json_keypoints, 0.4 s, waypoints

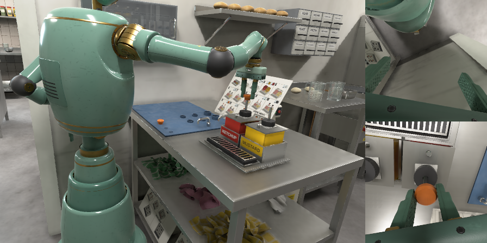R 426 -513 1062, 0 0 -100, 0 100 0, 32. L 70 262 711, 1 2 -100, -53 85 1, 110. Base. Camera -522 -974 1271, 72 62 -32, 66 -75 5
{"right": {"points": [426.3, -513.5, 1182.3, 426.0, -539.7, 1062.3, 425.9, -487.2, 1062.3]}, "left": {"points": [68.8, 260.5, 830.7, 35.7, 317.7, 711.2, 104.2, 207.2, 710.1]}, "base": [0.0, 0.0, 0.000]}

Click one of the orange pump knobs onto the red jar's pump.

{"right": {"points": [425.9, -513.1, 1170.0, 425.9, -523.7, 1050.0, 425.8, -502.3, 1050.0]}, "left": {"points": [68.8, 260.4, 830.7, 35.8, 317.6, 711.3, 104.2, 207.1, 710.1]}}
